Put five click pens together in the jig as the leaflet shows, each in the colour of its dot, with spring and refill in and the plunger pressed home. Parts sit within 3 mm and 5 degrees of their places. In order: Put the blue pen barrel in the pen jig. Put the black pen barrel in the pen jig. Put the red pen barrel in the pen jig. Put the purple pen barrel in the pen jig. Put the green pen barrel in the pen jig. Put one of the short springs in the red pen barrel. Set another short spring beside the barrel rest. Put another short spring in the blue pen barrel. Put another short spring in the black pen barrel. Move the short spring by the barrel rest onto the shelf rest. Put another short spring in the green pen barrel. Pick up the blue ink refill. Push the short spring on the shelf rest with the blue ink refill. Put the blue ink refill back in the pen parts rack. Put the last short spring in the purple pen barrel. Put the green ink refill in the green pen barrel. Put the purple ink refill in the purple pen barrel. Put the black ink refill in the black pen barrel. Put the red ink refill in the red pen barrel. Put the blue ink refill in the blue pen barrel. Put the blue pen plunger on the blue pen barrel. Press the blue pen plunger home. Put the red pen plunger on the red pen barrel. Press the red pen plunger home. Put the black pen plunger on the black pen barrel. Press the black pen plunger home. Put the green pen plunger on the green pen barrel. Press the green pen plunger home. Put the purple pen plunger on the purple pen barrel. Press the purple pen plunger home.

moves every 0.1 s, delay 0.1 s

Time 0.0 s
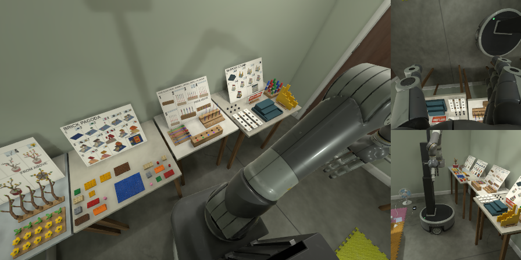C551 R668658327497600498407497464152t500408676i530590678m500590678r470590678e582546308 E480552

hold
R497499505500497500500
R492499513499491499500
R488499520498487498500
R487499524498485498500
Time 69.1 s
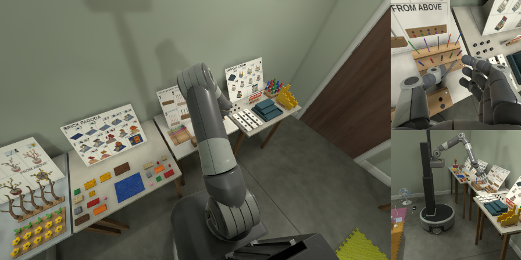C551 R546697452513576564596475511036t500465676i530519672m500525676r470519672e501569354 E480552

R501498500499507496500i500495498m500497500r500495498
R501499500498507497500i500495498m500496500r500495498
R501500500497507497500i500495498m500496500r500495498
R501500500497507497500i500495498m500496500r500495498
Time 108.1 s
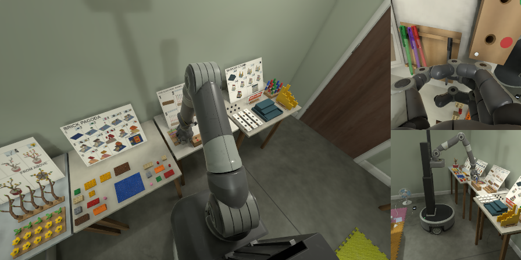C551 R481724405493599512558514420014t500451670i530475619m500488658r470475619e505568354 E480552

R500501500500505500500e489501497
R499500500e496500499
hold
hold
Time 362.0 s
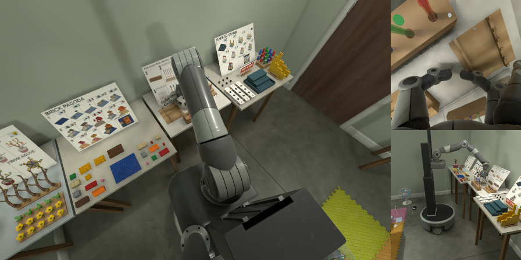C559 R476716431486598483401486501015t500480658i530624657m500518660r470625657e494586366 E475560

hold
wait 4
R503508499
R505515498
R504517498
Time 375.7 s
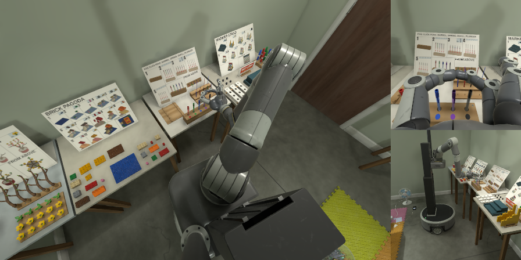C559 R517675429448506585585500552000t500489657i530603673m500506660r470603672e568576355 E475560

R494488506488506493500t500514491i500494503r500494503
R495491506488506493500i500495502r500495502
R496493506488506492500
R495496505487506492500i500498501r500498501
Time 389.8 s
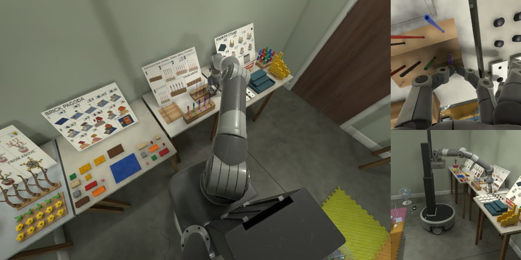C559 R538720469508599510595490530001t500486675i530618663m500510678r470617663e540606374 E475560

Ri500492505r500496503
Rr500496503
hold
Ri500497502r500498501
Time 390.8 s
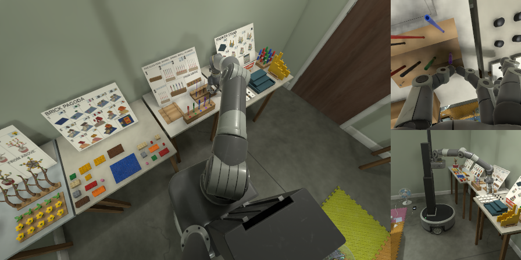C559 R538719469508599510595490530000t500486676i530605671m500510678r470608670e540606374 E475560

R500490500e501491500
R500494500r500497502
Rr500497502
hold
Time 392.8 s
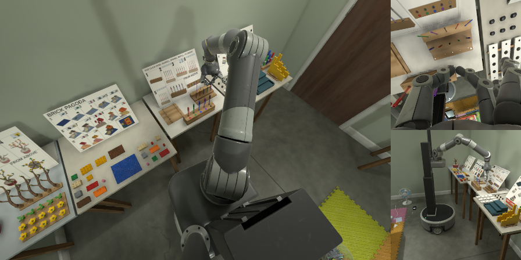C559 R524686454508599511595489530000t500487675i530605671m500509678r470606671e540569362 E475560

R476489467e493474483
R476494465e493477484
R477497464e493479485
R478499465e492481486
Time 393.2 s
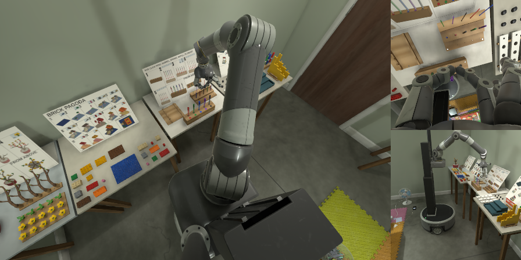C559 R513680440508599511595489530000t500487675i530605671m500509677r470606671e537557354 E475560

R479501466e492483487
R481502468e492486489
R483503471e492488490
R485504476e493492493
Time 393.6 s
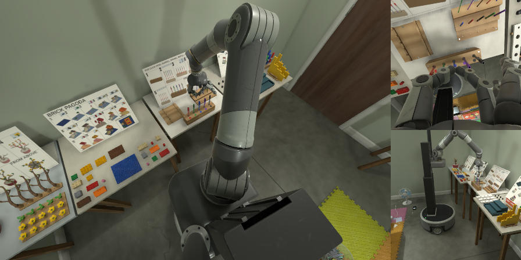C559 R504681425508599511595489530000t500487675i530605671m500509677r470606671e533549348 E475560

R486505480
R490507486
R494509490
R497507495
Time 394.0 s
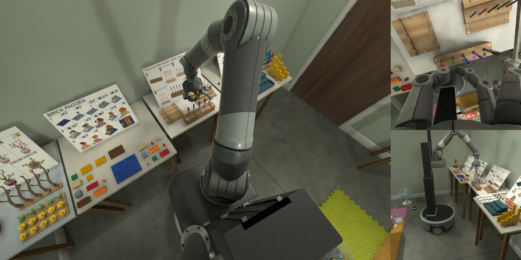C559 R499683416508599511595489530000t500487675i530605671m500508677r470606671e530546346 E475560

hold
hold
Rt500504498m500497499
hold
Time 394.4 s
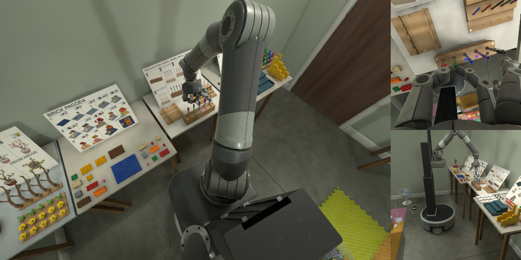C559 R498685414508599510595489530000t500487675i530605671m500508677r470606671e529547346 E475560

hold
hold
hold
hold
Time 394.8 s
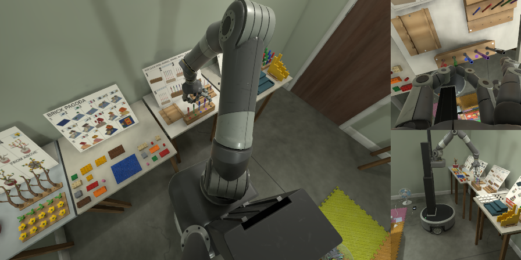C559 R498685414508599510595490530000t500488675i530605671m500509677r470606671e529547346 E475560

R501503499
R502506498
R502505498
hold
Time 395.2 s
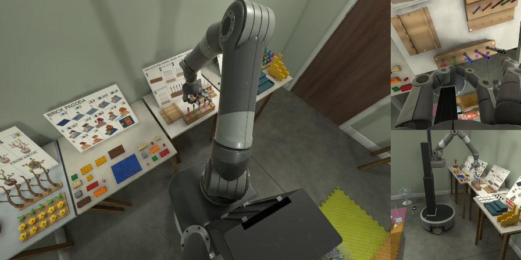C559 R498686414508599510595490530000t500488675i530605671m500509678r470606671e530547347 E475560

hold
hold
hold
hold
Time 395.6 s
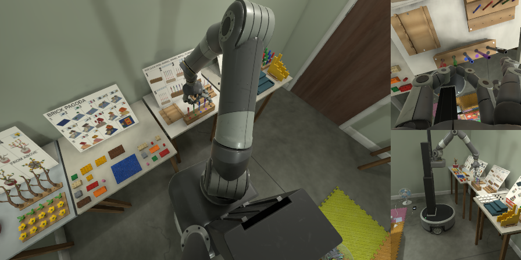C559 R498687414508599510595490530000t500488675i530605671m500509678r470606671e530547347 E475560

hold
hold
hold
R501501501
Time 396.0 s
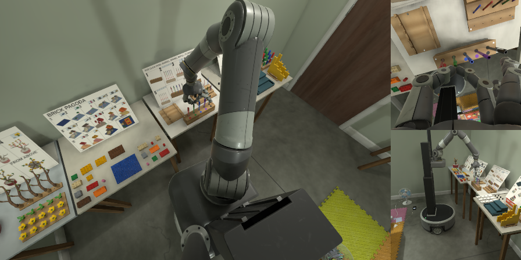C559 R498687414508599510595490530000t500488675i530605671m500509678r470606671e530547347 E475560

R502501501
hold
hold
hold
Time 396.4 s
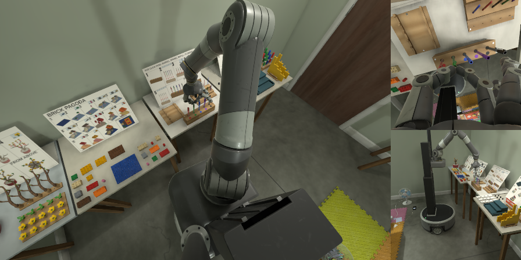C559 R499687414508599510595490530000t500488675i530605671m500509678r470606671e530547347 E475560

hold
hold
hold
hold
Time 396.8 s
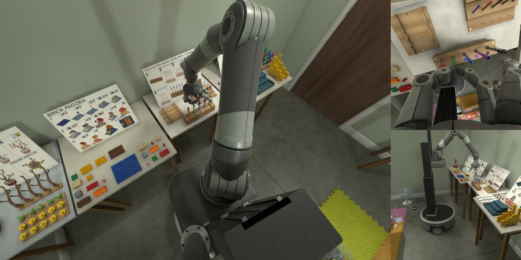C559 R499687414508599510595490530000t500488675i530605671m500509678r470606671e530547347 E475560

hold
hold
R500501499
Rt500502500m500496499
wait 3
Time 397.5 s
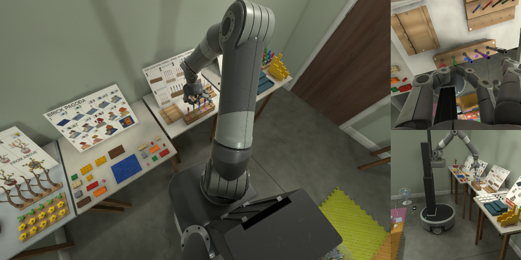C559 R499687414508599510595490530000t500488675i530605671m500509678r470606671e530547347 E475560

hold
hold
hold
hold
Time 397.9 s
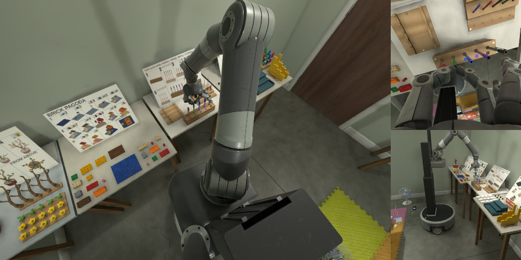C559 R499687414508599510595490530000t500488675i530605671m500509678r470606671e530547347 E475560

hold
R499499501
hold
hold
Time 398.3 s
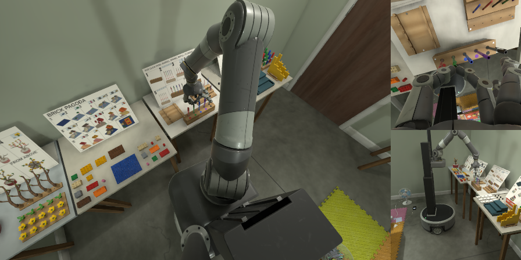C559 R499687414508599510595490530000t500488675i530605671m500509678r470606671e530547347 E475560

hold
hold
hold
hold
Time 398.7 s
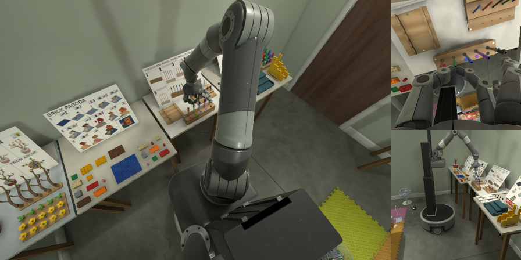C559 R498687414508599510595490530000t500488675i530605671m500509678r470606671e530547347 E475560

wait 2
R500501501
R500504501e501505500
R500505500e501506500
R500503499e501504499
hold
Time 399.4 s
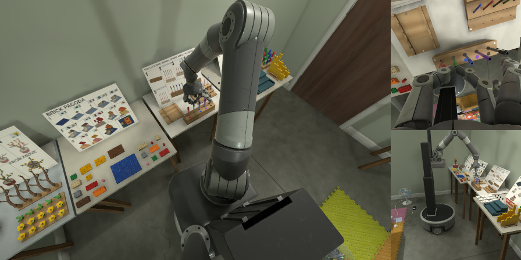C559 R499687414508599510595490530000t500488675i530605671m500509678r470606671e530547347 E475560

hold
hold
hold
hold
hold
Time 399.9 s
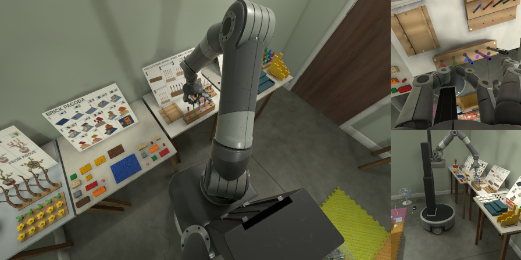C559 R498687414508599510595490530000t500488675i530605671m500509678r470606671e530547347 E475560

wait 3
R500501500
R500503500
R500505500e500505500
hold
hold
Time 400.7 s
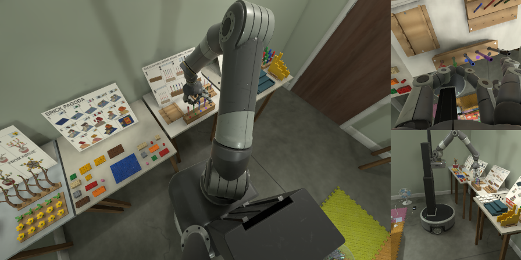C559 R498687414508599510595490530000t500488675i530605671m500509678r470606671e530547347 E475560

hold
hold
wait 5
Rt500503499m500495498
Rt500501499m500498499
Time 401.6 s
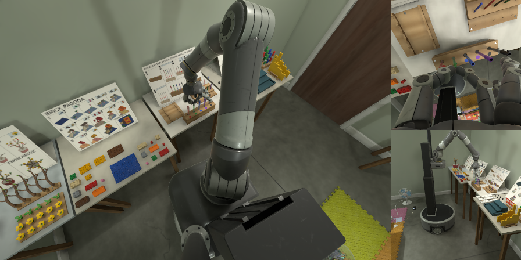C559 R498687414508599510595490530000t500488675i530605671m500509678r470606671e530547347 E475560

Rt500499500m500501500
Rt500498500m500502500
Rt500497500m500503500
Rt500496500m500504500
Ri500504498m500505500r500503498
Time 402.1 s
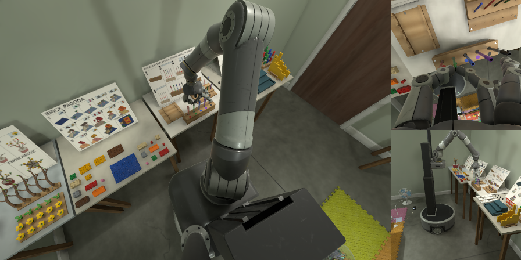C559 R498687414508599510595490530002t500486675i530605671m500511678r470606671e530547347 E475560

Ri500511493r500511493
Ri500514490r500514490
Ri500513490r500513490
Ri500509492r500509493
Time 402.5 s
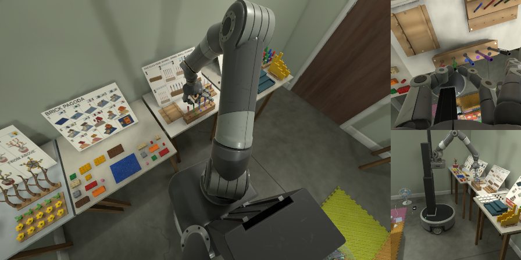C559 R498687414508599510595490530008t500483675i530616664m500515678r470617664e530547347 E475560

Ri500506495r500506495
hold
hold
Rr500503497
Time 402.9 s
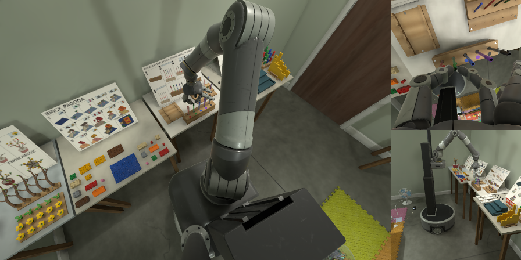C559 R498687414508599510595490530009t500483675i530624657m500515678r470622659e530547347 E475560

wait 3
R500499500t500498500m500501500
R501491500t500490500m500510500
R503482500t500482500m500518500
R510477499504498502500t500475500m500524500
R519479498507496504500t500472500m500527500
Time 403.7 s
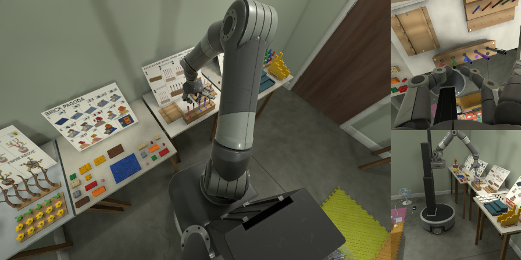C559 R499683414508599511595490530024t500476676i530624657m500523678r470622659e530545345 E475560

R528484496509494506500t500471500m500528500
R535490495510494508500t500471500m500528500
R538495495510494508500
R539498495510494507500
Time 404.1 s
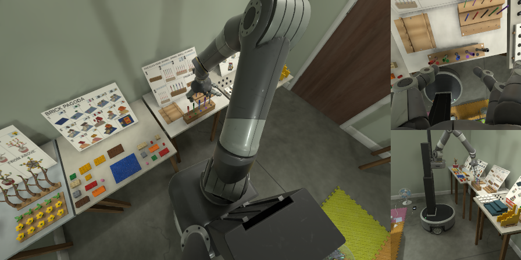C559 R510676413498597524593493536089t500444676i530624657m500556679r470622659e540537333 E475560

R537500496509495506500
R533501496507496506500
R528500497506497505500
R523500498505498503500
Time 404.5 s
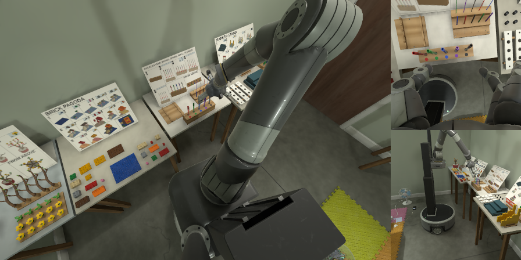C559 R525675412487592536590496543110t500432676i530624657m500566678r470622659e556537324 E475560

R513500499503498502500
R504500500
hold
hold
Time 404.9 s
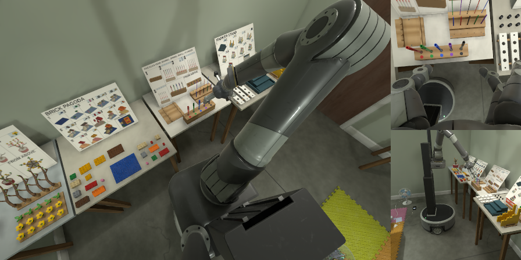C559 R531675412483590540589497546111t500432676i530624657m500566678r470622659e564539320 E475560

hold
hold
hold
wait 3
B495500500
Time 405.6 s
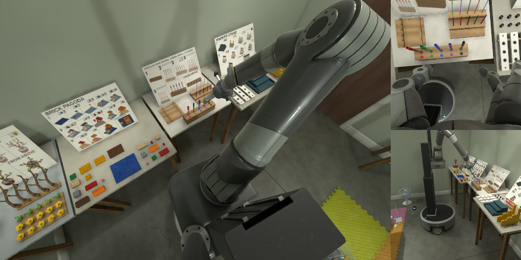C559 R531675412483590540589497546111t500432676i530624657m500566678r470622659e564539320 E475560

B483500500
B469500500
B457500500
R501499498 B448500500
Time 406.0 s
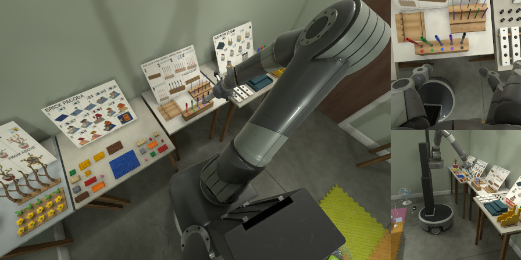C559 R531675412483590540589497546111t500432676i530624657m500566678r470622659e563539322 E475560

B442500500
B440500500
B441500500
B446500500
